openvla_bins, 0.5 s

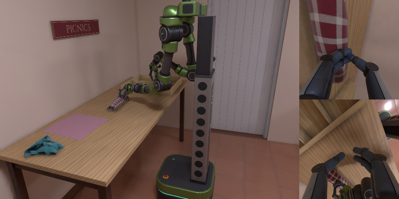R 40 -188 2106, 2 94 34, 66 24 -71, 19, tips 0 -19 146, 12 17 147, -12 18 147. L -270 -40 2042, -74 47 47, -57 -82 -8, 0, tips 0 1 144, 12 -1 145, -12 -1 146. Base. Camera 726, -3 -94 -34

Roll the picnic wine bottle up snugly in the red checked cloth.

128 128 128 128 128 128 39 128 128 128 128 128 128 128 128 128 110 124 134 128 128 128 0 128 128 128 128 128 128 128 128 128 128 128 128
